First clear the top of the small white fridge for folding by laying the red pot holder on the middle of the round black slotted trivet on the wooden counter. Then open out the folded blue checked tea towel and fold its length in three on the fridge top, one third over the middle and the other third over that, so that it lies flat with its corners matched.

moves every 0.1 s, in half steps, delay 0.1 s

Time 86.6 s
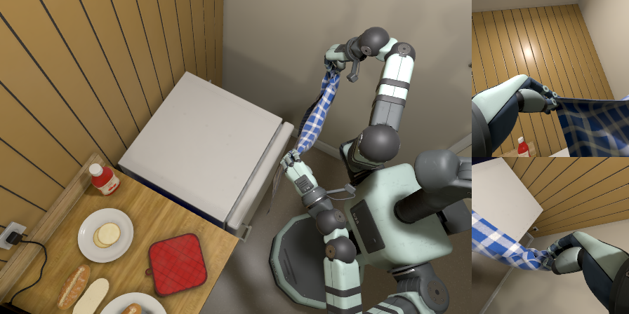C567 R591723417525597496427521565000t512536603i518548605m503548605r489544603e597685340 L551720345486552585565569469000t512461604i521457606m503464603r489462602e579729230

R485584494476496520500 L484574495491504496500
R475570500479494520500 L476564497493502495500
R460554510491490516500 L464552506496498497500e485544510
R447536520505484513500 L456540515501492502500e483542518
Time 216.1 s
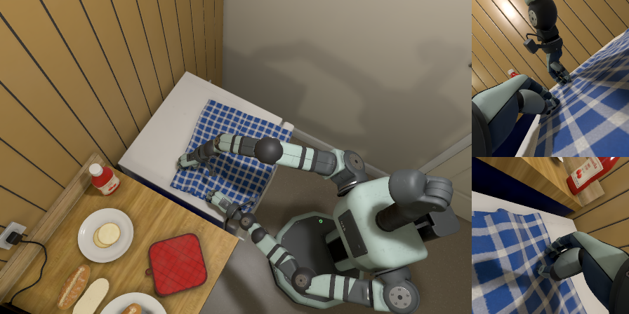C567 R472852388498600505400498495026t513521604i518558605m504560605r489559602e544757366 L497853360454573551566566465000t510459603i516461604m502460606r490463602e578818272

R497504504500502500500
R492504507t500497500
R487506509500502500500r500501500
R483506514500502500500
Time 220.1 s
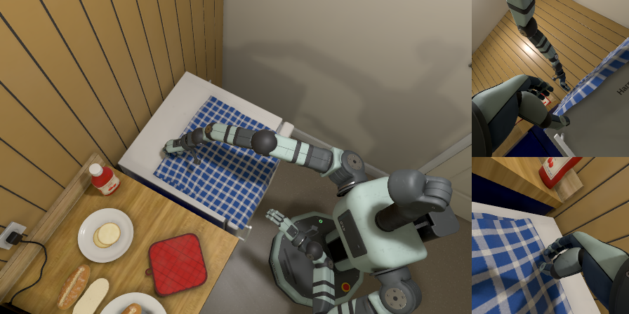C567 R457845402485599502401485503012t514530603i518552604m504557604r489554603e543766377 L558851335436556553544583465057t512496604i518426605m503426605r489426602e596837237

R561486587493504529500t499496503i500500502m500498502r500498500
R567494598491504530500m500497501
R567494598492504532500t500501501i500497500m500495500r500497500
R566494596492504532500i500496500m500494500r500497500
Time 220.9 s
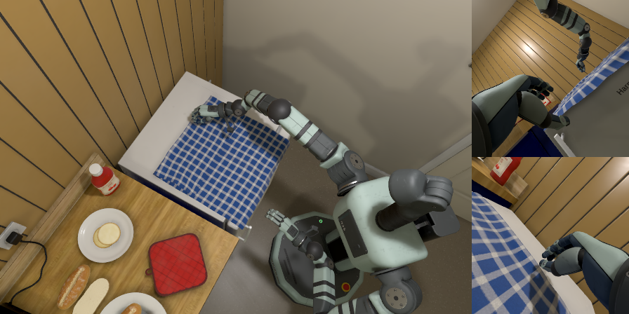C567 R481842441445583494417446513002t513534603i518546604m504551605r489548603e557767407 L559851335436556553544583465057t512496604i518426605m503426605r489426602e596837236

R548516572494504522500i500498501m500496501r500495500
R537526555495502516500t499503501i500496500m500495500
R530534543498502513500t500504500m500494500
R520528524t500505499i500496499m500498499
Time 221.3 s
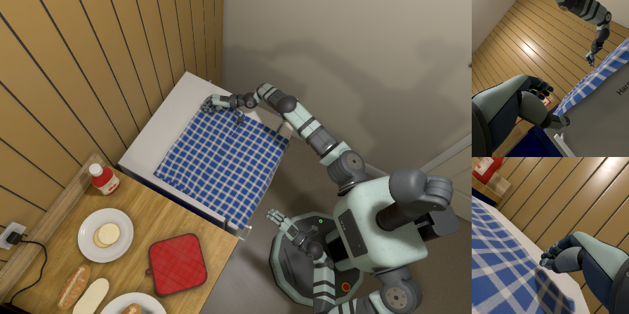C567 R490846455434574492426435517000t513534605i518544606m504545606r489543603e567782420 L559851335436556553544583465057t512496604i518426605m503426605r489426602e596836236

R508520507499500503500t501511496i499493497m500497498
R503516496t501509497i499494498m500498499
R503516496t501505499i500496499m500499500
R503508496t501504499
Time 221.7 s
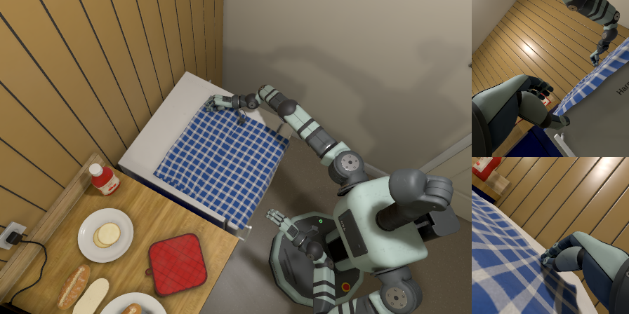C567 R491851458432573492427434517000t512537604i517544606m503543605r489543603e570791422 L559851335436556553544583465057t512496604i518426605m503426605r489426602e596836236

Rt501507498i500493498m500499500r500496500
R496498502t502513494i499489495m500496498
R488500507t503519491i498486494m500494497
R483500507
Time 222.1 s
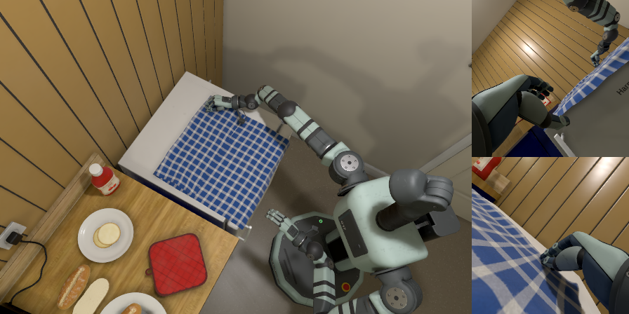C567 R490852458432573492427434517000t512538604i519542605m503543605r489539603e570793421 L559851335436556553544583465057t512496604i518426605m503426605r489426602e596836236

R484500509
R482500510
R482502510t504516493
R490502503
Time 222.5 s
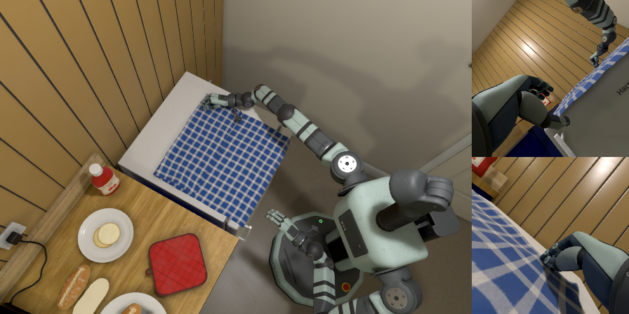C567 R486852461432573492427434517000t511540603i518541605m503542605r490538602e570798421 L559851335436556553544583465057t512496604i518426605m503426605r489426602e596836236

Rr501497499
hold
hold
hold
R503486496505504497500t504514494i498489495m501496498r500499499
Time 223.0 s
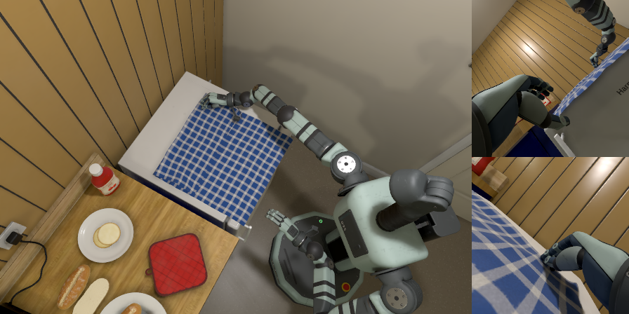C567 R485852461432573492427433517000t511540603i518541605m503542605r490538602e570800420 L559851335436556553544583465057t512496604i518426605m503426605r489426602e596836236

R503472494510508497500t503505497i499496498m501500499r499504500
R504464491512510498500t503494500i501506501m500505500r500507500e480424497
R512464493513504495500t503495501i503501500m500501500e484436495
R529464498513494491500t502492501i501505500m500504500r500507500
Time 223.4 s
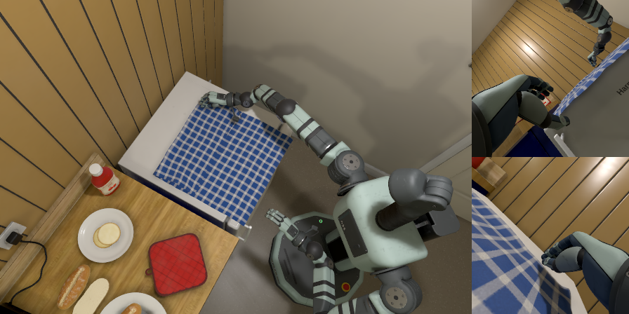C567 R486847461433574501427434516000t511537603i517545606m503545605r490542602e568788420 L558851335436556553544583465057t512496604i518426605m503426605r489426602e596836236

R544472506510484485500t501495501i500502499m500502500r500505500
R552482508507474483500t501494500i500506499m501505500r499507500
R557488508504468482500t500498500i500502500m500502500r500503500
R558490507503466480500t500495500i500505500m500505500r500505500
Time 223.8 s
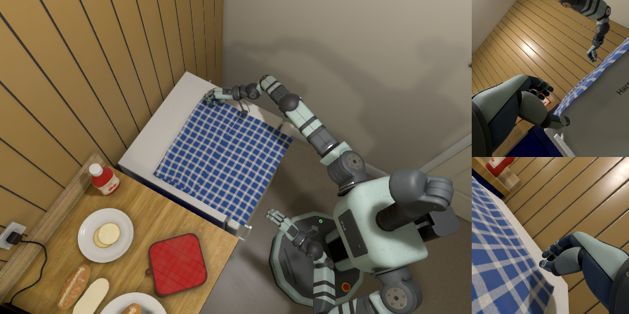C567 R495843462442581498419442501006t513530604i518548605m503549605r490549602e569782422 L559851335436556553544583465057t512496604i518426605m503426605r489426602e596836236

R551492502502470483500t500497500i500502500m500503500
R535496497501480488500t500495500i500505500m500505500r500505500
R521496497499488494500e537542514
R520496503502494495500e531534511 Le503504501
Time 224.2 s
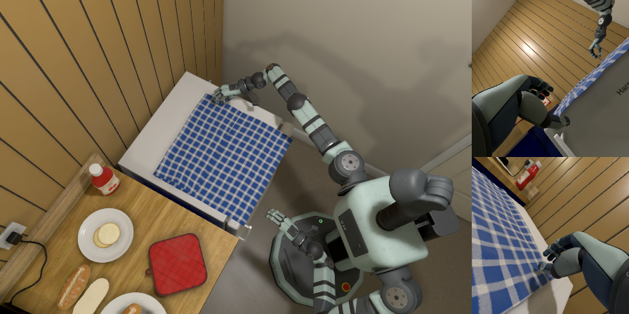C567 R504843463453587489414451485014t512526604i518553605m503553605r490553602e579790427 L559851335436556553544583465057t512496604i518426605m503426605r489426602e596836236

R521496509503498496500e524520507
R516496500503496496500e514504504
R512492493501492497500e514500508
R512490496501490497500
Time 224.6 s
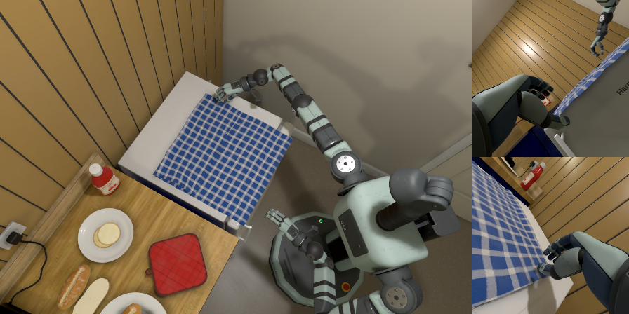C567 R507842465456589489413455481017t512525604i518555605m503554605r490555602e584795429 L559851335436556553544583465057t512496604i518426605m503426605r489426602e597837236

R514490497501492497500
R519490497502488495500t500499500i500501500m500501500r500501500
R534490500504478486500
R549488498504470482500t500497500i500502500m500502500r500502500
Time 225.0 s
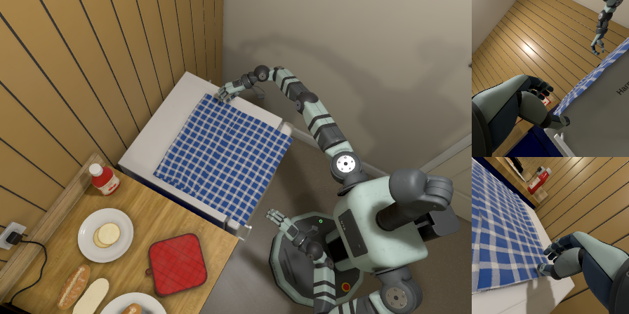C567 R511841465461591486413459473018t512524604i518555605m503555605r490555602e587792431 L559851335436556553544583465057t512496604i518426605m503426605r489426602e597837236

R556488495503466480500
R555492493499476485500t500497500i500502500m500503500r500503500
R553494489490498499500i500502500
R551496486484516509500t500497500i500503500m500503500r500503500
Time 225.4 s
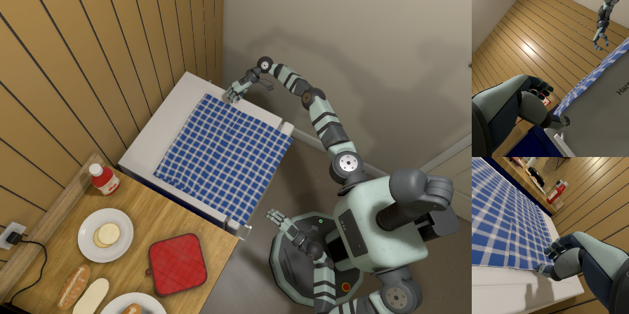C567 R522840465475594479416468457023t512521604i518557605m503557605r490557602e593788433 L559851335436556553544583465057t512496604i518426605m503426605r489426602e597837236

R544496485485520510500
R533498485487516509500
R527498483487514509500
R531498481487514509500t500498500i500502500m500502500r500502500
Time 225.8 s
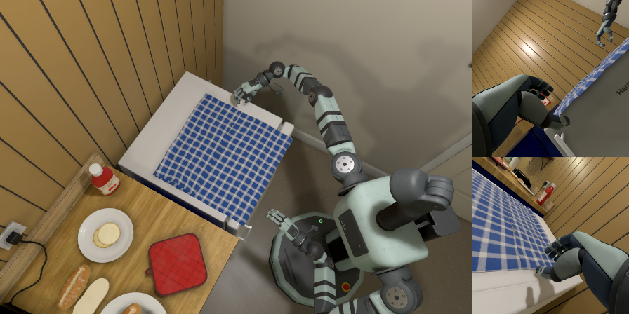C567 R530840463465590474414458472028t512519604i518560605m503560605r490560602e599786435 L559851335436556553544583465057t512496604i518426605m503426605r489426602e597837236

R536498478485518510500
R540496478483522511500i500501500m500501500
R544496476483524511500t500498500i500502500m500502500r500502500
R548498472483526514500i500501500m500501500e547468502
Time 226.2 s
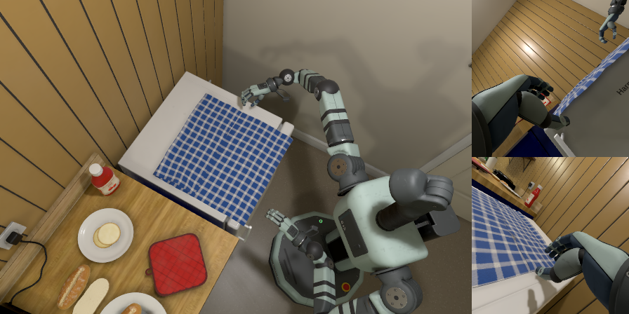C567 R537839459454584470415449490031t512518604i518561605m503561605r490562602e603778435 L559851335436556553544583465057t512496604i518426605m503426605r489426602e597837236

R557500462488524516500t501497500i500503500m500503500r500503500e564472501
R567500452495520516500t501499500i500501500m500501500r500501500e575472496
R581502440506516515500t500497500i500503500m500503500r500502500e582476492
R588502432515512515500t500499500i500501500m500501500r500501500e588482486 Lt500499500i500502500m500501500r500501500
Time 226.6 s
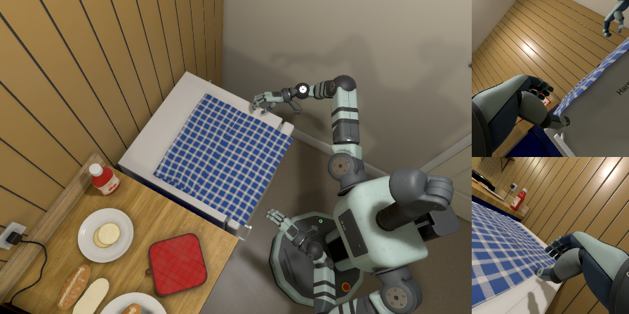C567 R549839451440575474421439507035t513516604i518563605m503563605r490564602e615770435 L559851335436556553544583465057t512496604i518426605m503426605r489426602e597837236

R590502426520512516500t500497500i500503500m500503500r500503500e596492480 L490500494t500496500i500503500
R591502425520512516500t500499500i500501500m500501500r500501500e607506471 L477502487500498500500t500499500i500501500
R591502424520510516500t500497500i500503500m500503500r500503500e603516467 L468504483t500499500i500501500r500503500
R590504426519510515500t500499500i500501500m500501500r500501500 L465504482501498502500t500494500i500504500m500502500r500504500
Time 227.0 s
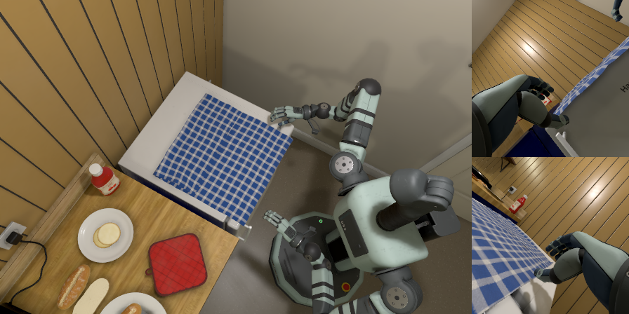C567 R568840436429570491430429505040t513514604i518566605m503566605r489566602e636768431 L555851333435556552544583466054t512494604i518428605m503427605r489426602e596836235

R584514436515508515500t500498500i500502500m500502500r500502500 L465504482501498502500t500498500i500503500r500502500
R574524448511504512500 L465506482i500501500m500501500r500503500
R560534460506500511500 L466504484500498500500t500494500i500504500m500503500r500503500
R552542470502500508500 L466504484501498502500t500498500i500502500m500502500r500502500
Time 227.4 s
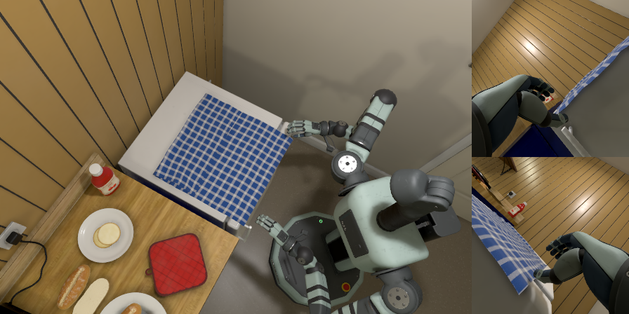C567 R584844423422562502438422502043t512512604i518567605m503568605r489568602e652775424 L548853330434555552544583466049t512491604i518431605m503428605r490430602e594832233

R533546482500498504500 L465504482501498502500t500496500i500504500m500505500r500503500
R514544492501498502500 L467502481t500499500i500501500m500501500
R502532499 L476502486500498500500t500494500i500504500m500502500
Lt500499500i500501500m500502500r500501500
